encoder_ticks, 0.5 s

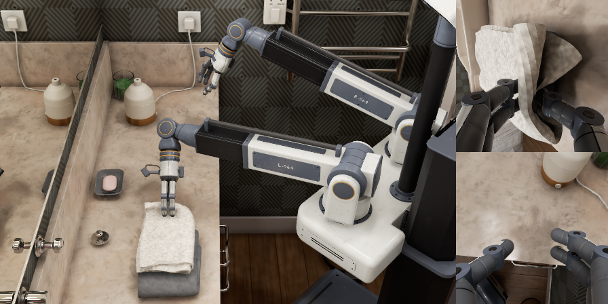R joints -17 104 198 12 -78 51, 711 80 193, 35 31 -88, 80 -58 11, 42, tips 0 -30 145, 12 29 147, -12 29 147. L joints 20 86 135 -48 -107 109, 434 498 74, -56 56 -61, 44 -43 -79, 2, tips 0 9 145, 12 -10 147, -12 -10 147. Torso joints 615. Camera -540 1280 1308, 53 -56 -63, -72 -70 1
1858,3226,198,2183,1158,2633,42,0,-30,145,12,29,147,-12,29,147,2279,3025,135,1496,835,3293,2,0,9,145,12,-10,147,-12,-10,147,615

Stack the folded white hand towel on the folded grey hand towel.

1858,3226,198,2183,1158,2633,42,0,-30,145,12,29,147,-12,30,146,2260,2997,145,1445,817,3309,40,0,31,145,12,-29,147,-12,-29,146,615
